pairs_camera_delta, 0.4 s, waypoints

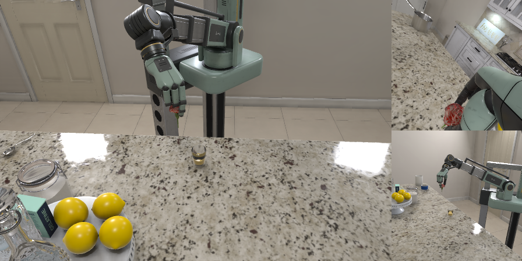R -50 -59 789, 11 84 54, 46 44 -77, 20, tips 15 22 124, 15 71 126, 6 44 67, -10 41 60. Camera 670, -3 -81 -59

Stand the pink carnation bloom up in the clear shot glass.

position x=+56 y=+50 z=+111 rotation rx=+3.1 ry=-3.8 rz=+2.6 grip=-15 thumb thumb_x=+0 thumb_y=+6 thumb_z=-1 index index_x=+0 index_y=-6 index_z=-1 middle middle_x=+0 middle_y=+0 middle_z=+0 ring ring_x=+0 ring_y=+0 ring_z=+0
